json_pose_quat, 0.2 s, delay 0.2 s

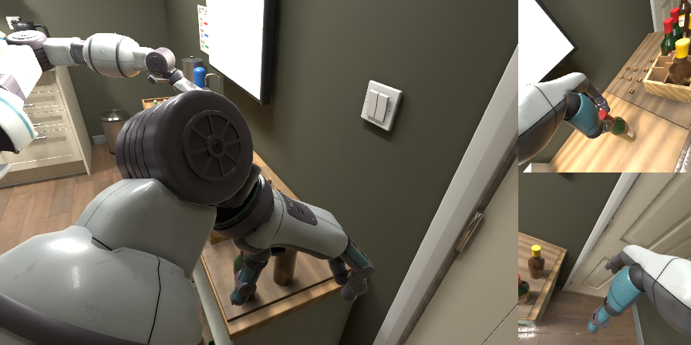R 734 -278 1067, 1 0 -100, 100 0 1, 119, tips 21 -14 152, 30 130 154, 6 130 155. L 597 545 951, 4 -1 -100, -97 25 -5, 15, tips 22 -39 153, 30 -76 155, 5 -73 154. Base. Camera 636 -504 1397, 16 83 -54, 99 -17 4
{"right": {"position": [0.734, -0.278, 1.067], "rotation": [0.004, 0.707, 0.707, 0.003], "gripper": 0.119, "thumb": [0.021, -0.014, 0.152], "index": [0.030, 0.130, 0.154], "middle": [0.006, 0.130, 0.155]}, "left": {"position": [0.597, 0.545, 0.951], "rotation": [0.013, -0.611, 0.791, -0.019], "gripper": 0.015, "thumb": [0.022, -0.039, 0.153], "index": [0.030, -0.076, 0.155], "middle": [0.005, -0.073, 0.154]}, "base": [0.000, 0.000, 0.000]}

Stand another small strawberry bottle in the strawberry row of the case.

{"right": {"position": [0.733, -0.278, 1.067], "thumb": [0.021, -0.013, 0.152]}, "left": {"position": [0.601, 0.524, 0.986], "gripper": 0.000, "thumb": [0.022, -0.051, 0.150], "index": [0.029, -0.066, 0.151], "middle": [0.006, -0.070, 0.153]}}
